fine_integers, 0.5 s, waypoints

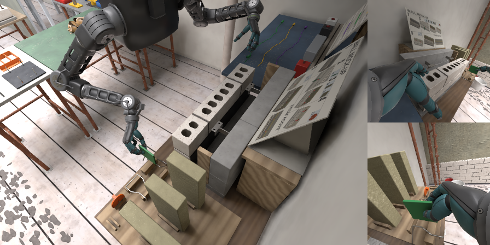R 385 -380 875, 69 10 -72, 17 -99 2, 4, tips 15 36 125, 24 56 125, 7 55 125, -10 42 56. L 323 370 1040, -14 -70 -70, -96 27 -9, 96, tips 15 12 123, 21 -106 124, 4 -106 125, -13 -107 122. Base. Camera 905 -542 1672, -50 39 -78, 67 74 -6
38479,-38028,87521,-28630,-2560,-11613,390,1537,3643,12454,2400,5552,12541,665,5514,12544,-999,4209,5583,32318,37018,103993,14517,-20003,7058,9600,1507,1202,12308,2107,-10569,12422,398,-10622,12529,-1253,-10690,12154,0,0,0

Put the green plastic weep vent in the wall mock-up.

33888,-19496,85888,-28948,-2655,-11163,0,1635,4747,12043,2288,5038,12344,609,4946,12290,-997,4212,5575,32314,37031,104025,14515,-20008,7062,9600,1502,1195,12310,2112,-10562,12425,396,-10616,12531,-1257,-10691,12154,2,-8,0
